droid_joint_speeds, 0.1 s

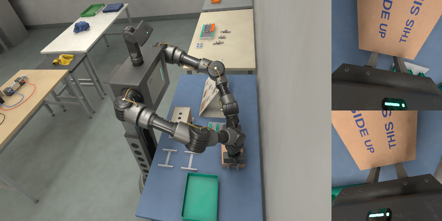R joints 78 11 -116 62 -60 2 43, 587 -172 21, 0 0 -100, 98 18 0, 40. L joints 81 -7 -128 60 -54 9 -96, 551 29 21, 1 1 -100, -98 -18 -1, 40. Torso joints 878. Base. Camera 633 -904 1222, -34 64 -69, 93 32 -17

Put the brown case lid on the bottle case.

[0.00, -0.01, 0.01, 0.01, -0.01, -0.01, 0.01, 0.64, 0.00, -0.02, 0.00, -0.02, 0.00, 0.01, 0.00, 0.64, 0.000, 0.000, 0.000, 0.00]
